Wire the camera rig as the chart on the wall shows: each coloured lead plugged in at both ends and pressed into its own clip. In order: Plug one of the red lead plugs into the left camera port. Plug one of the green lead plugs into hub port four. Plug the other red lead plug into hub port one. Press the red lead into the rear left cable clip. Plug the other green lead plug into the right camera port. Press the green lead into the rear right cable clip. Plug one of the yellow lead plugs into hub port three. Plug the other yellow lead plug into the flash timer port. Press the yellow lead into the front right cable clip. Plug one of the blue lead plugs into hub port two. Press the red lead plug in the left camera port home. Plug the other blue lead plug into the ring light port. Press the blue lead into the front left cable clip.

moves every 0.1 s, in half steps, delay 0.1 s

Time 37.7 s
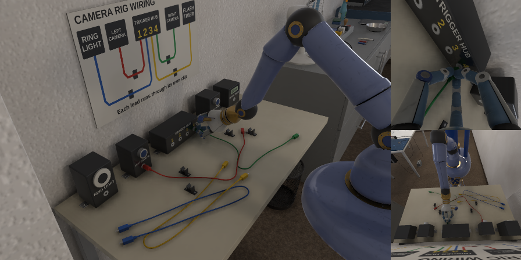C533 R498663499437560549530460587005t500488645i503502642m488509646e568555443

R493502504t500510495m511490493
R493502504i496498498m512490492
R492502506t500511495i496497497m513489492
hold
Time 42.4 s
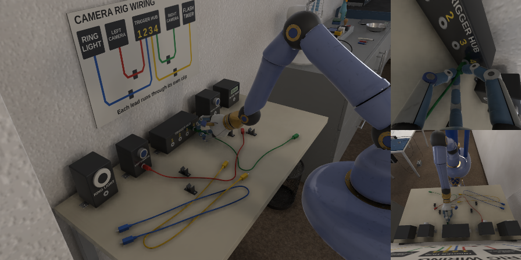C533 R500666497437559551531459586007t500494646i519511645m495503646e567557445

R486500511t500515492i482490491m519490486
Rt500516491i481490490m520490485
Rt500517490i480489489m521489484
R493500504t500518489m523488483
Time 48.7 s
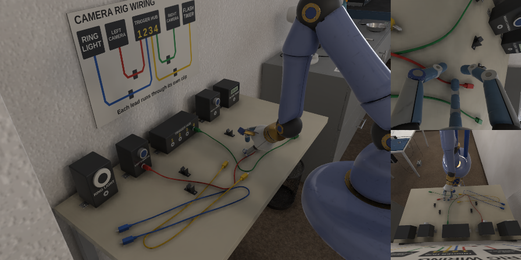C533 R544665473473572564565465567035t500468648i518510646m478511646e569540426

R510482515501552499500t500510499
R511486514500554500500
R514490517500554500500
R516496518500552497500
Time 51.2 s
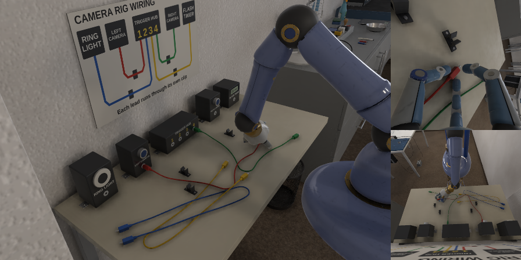C533 R557668484535572560593465487027t500481645i520511646m482512646e557549424

Rt500501502i496498500m502496501
Rt500500502i496498500m502496500
Rt500495502i496498500m498498500
Rt500497502i497498499m501496499
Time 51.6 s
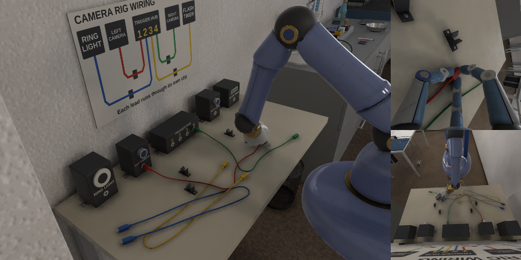C533 R557669484535572560593465487015t500488644i515509647m488511646e556550424

Rt500503499i491495495m508491495
Rt500509496i485491490m515488490
R503502500t500510495i484491489m517486488
R503494500i487493492
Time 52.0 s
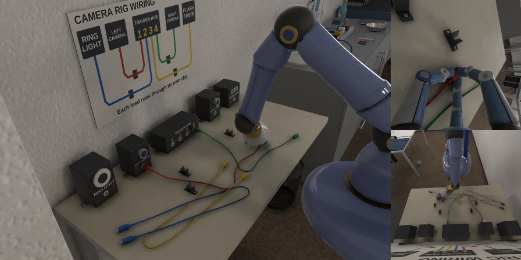C533 R557669484536572560593465487008t500489643i509505643m490510645e556550424

R503482500t500510495i489494493m515487489
R501470499i493496496
R500466500t500506497i501500501m510490493
R500468500
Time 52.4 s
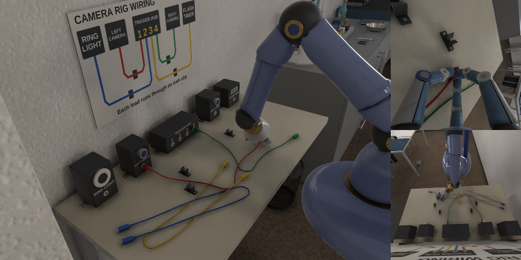C533 R557665484536572560593465487005t500488644i505503641m490509645e558547423

R500480500m510489493
Rt500507496m509489493
hold
hold
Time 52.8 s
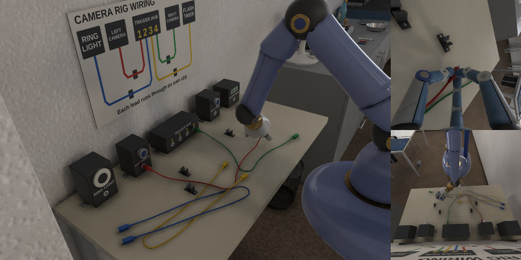C533 R557662484536572560593465487006t500488644i506503642m490509645e561544422

hold
R486478500501492499500m508488493
R469456500501482499500
R453438499501472499500
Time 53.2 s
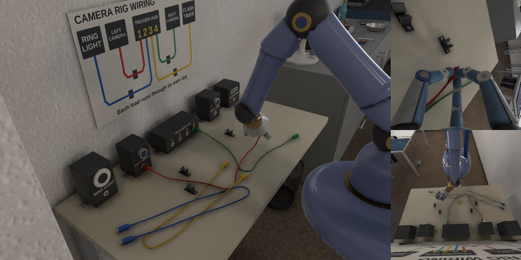C533 R555658484534571561593464491006t500487644i506503642m490509645e562543421

R443434501504464499500
R429438501506456500500t500508496i501500501m508488494
R419448499506452500500
R412464498507448499500t499510495i499499499m510486492
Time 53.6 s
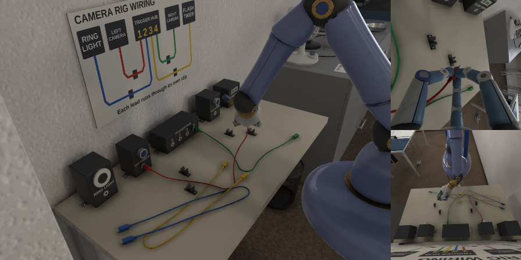C533 R541645484516569570592463516007t500487644i507503642m490509645e568536415

R405482497507446499500t499512494i496497497m512485490
R405496491506446500500t499513493i494496496m513484489
R408504485506446503500t499513493i495497497
R412514476506444503500t499513493i497498499
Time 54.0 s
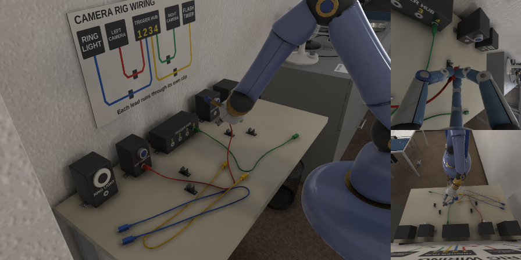C533 R521642483488566574579461547005t500488644i505502641m490508645e569534412

R412520467506444503500t499513493m513484489
R412526461504446504500
R413530460503448506500
R413538463503450506500t499513493i499500500m512483489
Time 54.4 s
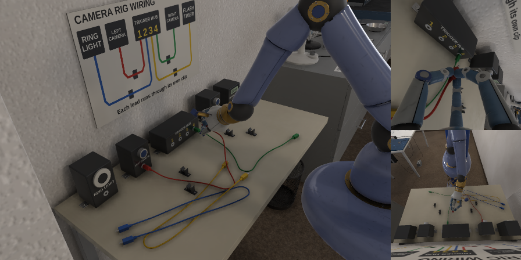C533 R502646476460563566556460572005t500488644i505502642m490508645e565537415

R413546468503454506500
R426554481501464504500
R443560495500476503500t499512493i501500500
R465556505500488503500
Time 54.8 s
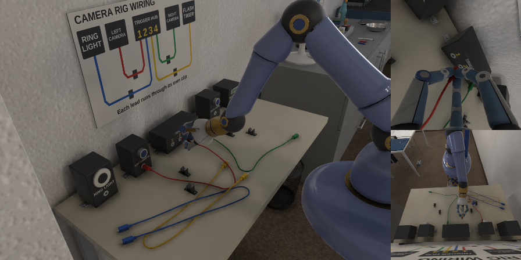C533 R484656470441561553534459584005t500488644i505502642m490508645e560546423

R479546510t499512494i501501501
R490526507499498501500t499513493
Rt499512493i503502502m510484490
Rt499509496i496498497m509487493
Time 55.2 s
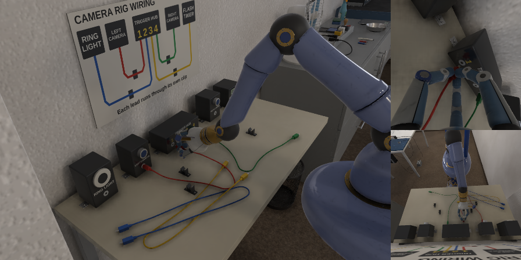C533 R480664471439560551531459586006t500488644i506503643m490508645e555555428

Rt500503499i501501500m503492497
Rt500504498
hold
hold
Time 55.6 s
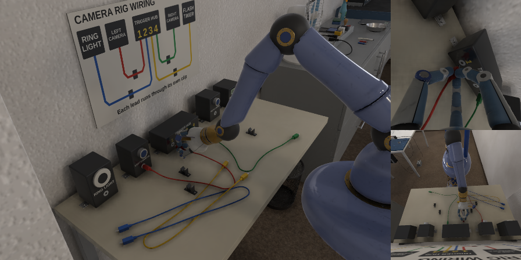C533 R480664471438560551531459586007t500486645i507503642m489508645e555555429

R497500503504500504500
R494500506506500508500
R493500507
R493500507
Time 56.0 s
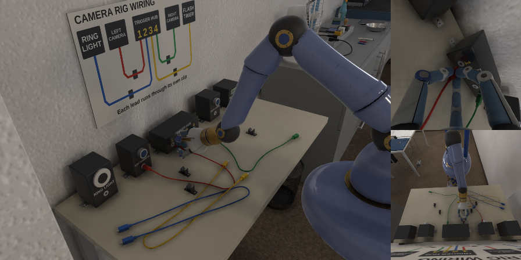C533 R479664472437557552533459585008t500486645i507504643m489508645e555556430

R492498506
R494500506
R496500504
R496500504t500508496i498499498m506492495
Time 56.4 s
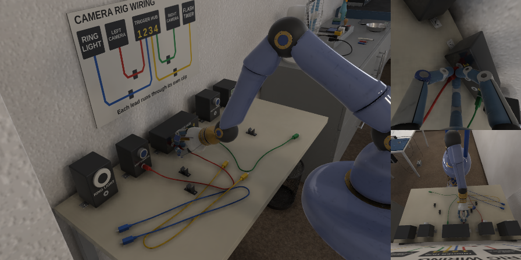C533 R478664473436557552533459585008t500486645i507504643m488508645e554557430

R496500504t500509495i496498497m508491494
Rt500511494i494497496m510489493
Rt500511494i494497496m511488492
Rt499512494i493497496m513487491
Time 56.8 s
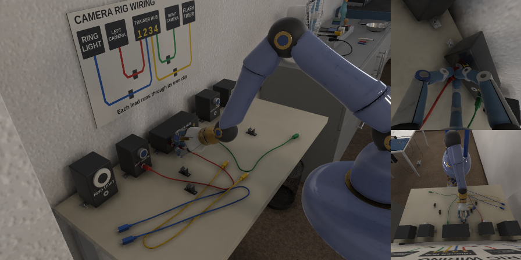C533 R478664473436557552533459585005t500487644i505502641m489508645e554557430

Rt499513493i493496495m514486490
Ri493496496
Rm514487491
R497502503
R496502504
R492504506
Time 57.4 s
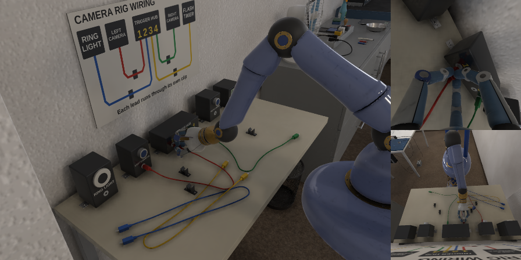C533 R478663473436557552533459585005t500487644i504502640m489508645e554557430

R492504506
Ri495495496
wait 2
R494504506t500507497i497498499m507494496
R496506504t500501500i499500500m501500500
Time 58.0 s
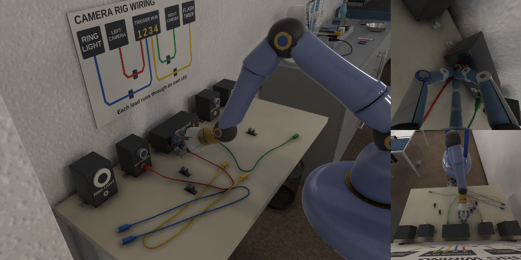C533 R477664473436557552533458585005t500487644i504502640m489508645e554557430

R500508500t500499500i501501500m499500500
R507512496499498499500t500498500i502501501m499500500
R513512493t500498500i503501501m498500500
R515512490500498497500t500497499i502501500m497500499
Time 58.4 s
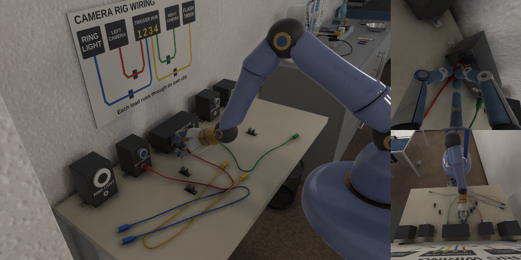C533 R478665473436557552532459585010t500485644i507503641m487509646e554558431

R515510487499498496500t500493501i507505502m493503500
R514510489t500493502i510507503
R507510496i511507504m495502501
R500510500i510507504
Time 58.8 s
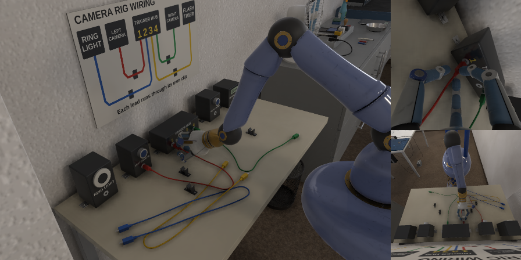C533 R481667471437558551531459586025t500478646i516509644m482512646e554557431

Ri504502502
hold
Rt500499500i499499500
Ri499499500
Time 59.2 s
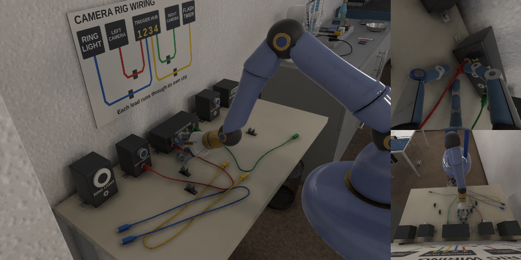C533 R481668471437558551531459586032t500477646i522513647m480512646e554558431

Rt500501500
Rt500504501m503498501
R499500501t500504500
Rt500505500m504498500
Rt500506500m505497500
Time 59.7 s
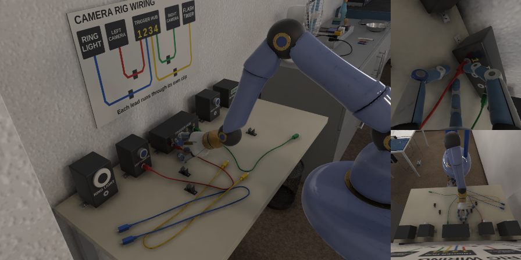C533 R481667471437558551531459586029t500480647i522513647m482511647e554558431

Rm505497500
Rt500505500m505497500
Rt500505500m505497500
Rt500505500m505497500
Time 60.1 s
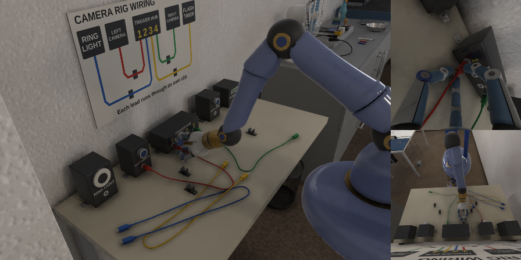C533 R481667471437558551531459586021t500486647i522513647m487508647e554558431

Rt500505500m505497500
Rt500505500m505497500
Rt500506500m505497500
Rt500504497i493496497m506496496
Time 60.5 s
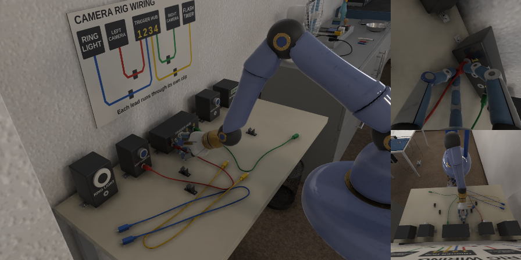C533 R481667471437558551531459586013t500492647i522513647m492505647e554558431

Rt500505496i491494496m508495494
Rt500508495i487492495m510494493
Ri486492495m511494494
R499502501t500509496i485492494m511494493
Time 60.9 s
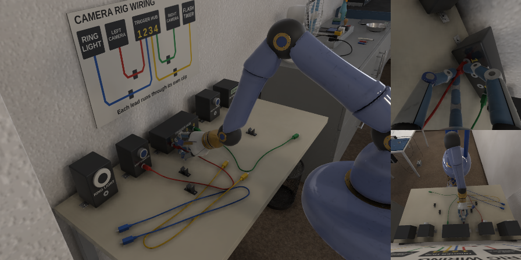C533 R481667471436558551531459586009t500494646i522512647m495503646e554558431

Rt500510496i484491494m513493493
R499502501t500511495i483490493m514492491
R499498501t500511494i482490492
R497494503t500512493i481489491m515491489
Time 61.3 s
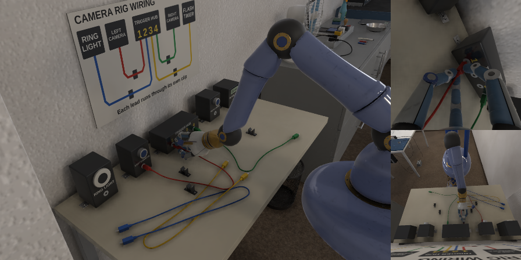C533 R481667471436558551531458586008t500495646i521513647m495503647e554558431

R493496504i481489491m516490489
R490498507t500513492i481489490m518489487
R489500509t500514491i480488489
R486500511t500515491i479488489m520488486
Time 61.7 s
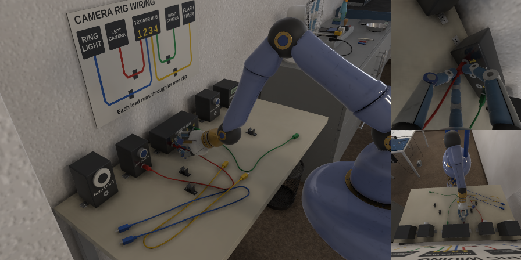C533 R480666471437558551531459586007t500494646i519512647m495503647e554557431

R485500513t500516491i479487488m521488485
R486502511t500517490i478487487m522488483
R489502511t500518489i477486486m522489483
Ri476486486m523488482
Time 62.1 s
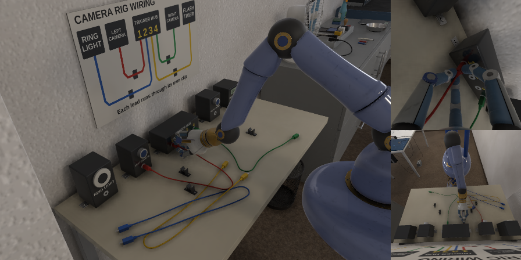C533 R479666472437558551531459586006t500494646i518511646m495502646e554558431

R493502507t500519488i475485485m524487481
R496502504t500520487i474485484m525487480
R499502504t500521487i474484483m526486479
Rt500522486i473484482m527485478
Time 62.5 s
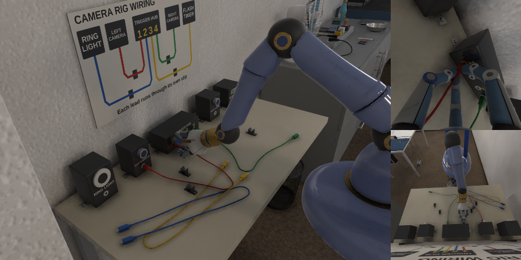C533 R479666472436558551531459586006t500494646i518511646m495502646e554558431

Rt500522485i472483481m528485476
Rt500523484i471483480m528484475
Rt500524484i470482479m529484474
Ri469482478m530483473
Rt500524483
Rt500518488i474485484m523487480
Rt500501496i487492494m505498493
Rt500486500i500499499m488507499
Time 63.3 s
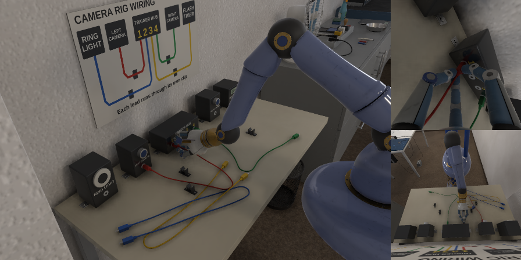C533 R479666472436558551531459586006t500494646i518511646m495502646e554558431

Rt500483501i502501500m484511501
Rt500482502i503503501m483513503
Rt500491501m490507502
Rt500498500i502502501m497502501
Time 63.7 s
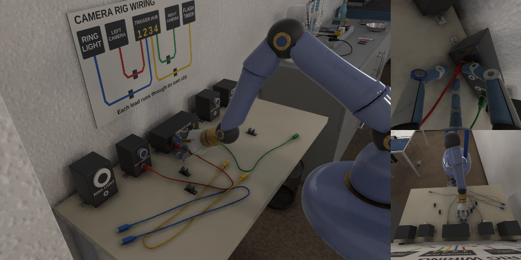C533 R479666473437558551531459586031t500476647i520511646m480512646e554558431

Rm501499500
R511482491t500502500i499500500
R524462481500498500500
R527454476496480496500i499499500
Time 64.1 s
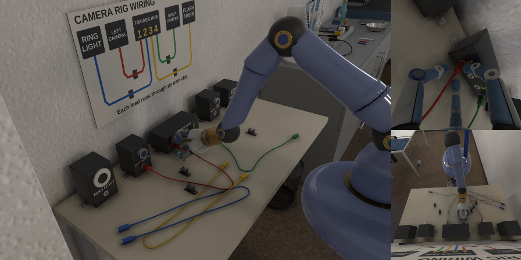C533 R480664471437558551531459586032t500476647i521512647m479512647e555557431

R522462477490456487500
R518472481490440482500
R515476481491434480500
R511482480493434479500
